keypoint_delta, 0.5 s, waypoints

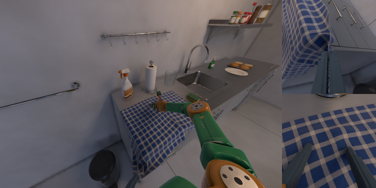R 117 533 543, -6 67 74, 100 1 8, 67. L -25 551 97, 41 58 71, 10 74 -67, 2. Head -30 38. Camera 1459, 0 61 79, 100 0 0

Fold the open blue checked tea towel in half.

R483508527503491508494493507 L485496490501504496500497502
